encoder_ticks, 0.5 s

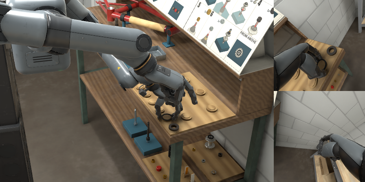R joints 64 147 -75 140 -96 36 -134, 378 -388 363, 9 -3 -100, 94 -34 9, 0, tips 35 77 95, 30 110 121, 6 40 65, -13 38 60. L joints 29 30 -74 95 1 -59 72, 493 -9 26, 0 0 -100, -97 26 0, 37, tips 17 -14 124, 26 -69 125, 6 -68 124, -13 -41 60. Torso joints 794. Base. Camera 53 -1368 1094, 19 81 -56, 97 -22 0
2780,3717,1194,3646,952,2462,521,0,35,77,95,30,110,121,6,40,65,-13,38,60,2384,2389,1206,3133,2058,1379,2864,37,17,-14,124,26,-69,125,6,-68,124,-13,-41,60,794,0,0,2048

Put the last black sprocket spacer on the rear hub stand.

2780,3718,1194,3646,952,2462,521,0,35,77,94,29,110,120,6,40,65,-13,38,60,2385,2394,1209,3145,2062,1371,2861,22,17,-22,123,26,-65,124,6,-64,124,-13,-41,60,794,0,0,2048
